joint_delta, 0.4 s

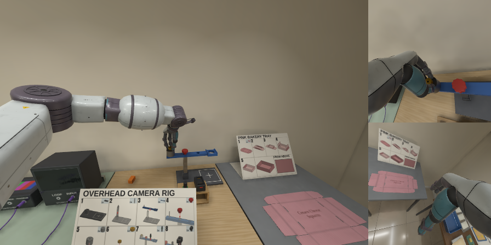R joints 35 94 14 101 91 -75 13, 619 -607 1246, 0 0 -100, 100 0 0, 119, tips 21 -13 152, 30 130 154, 6 130 155. L joints 142 49 -122 94 70 -85 103, 819 401 1075, 0 0 -100, -51 -86 0, 18, tips 23 -39 152, 30 -75 154, 5 -79 154. Torso joints 449. Base. Head 25 17. Camera 216 38 1451, 87 40 -30, 42 -91 0

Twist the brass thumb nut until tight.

R498504501498503502499500 L509608515548507760071485t499491498i500504498m501503500 T498 B500500500
